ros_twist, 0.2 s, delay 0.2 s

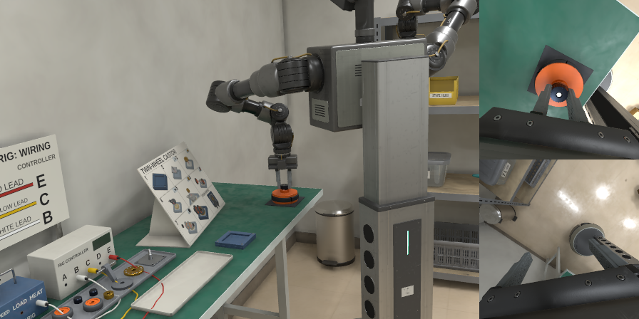R 424 -447 443, 0 0 -100, -99 -16 0, 110. L 316 209 66, 0 0 -100, -50 -87 0, 30. Base. Camera -1406 919 631, 93 -29 -23, -31 -95 -8

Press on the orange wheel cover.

right_twist: {linear: {x: 0.000, y: 0.000, z: 0.000}, angular: {x: 0.00, y: 0.00, z: 0.00}}
right_gripper: {position: 0.110}
left_twist: {linear: {x: 0.000, y: 0.000, z: -0.030}, angular: {x: 0.00, y: 0.00, z: -1.02}}
left_gripper: {position: 0.000}
cmd_vel: {linear: {x: 0.000, y: 0.000}, angular: {z: 0.00}}
